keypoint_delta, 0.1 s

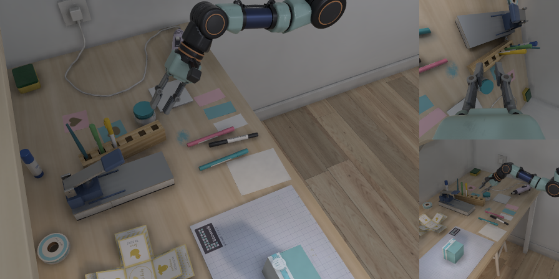R -123 667 633, -51 73 -46, -80 -60 -6, 25. Base. Camera 816, 0 79 62, 100 0 0

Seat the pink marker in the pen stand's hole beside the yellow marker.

R530505500488504522502497495 B500500500
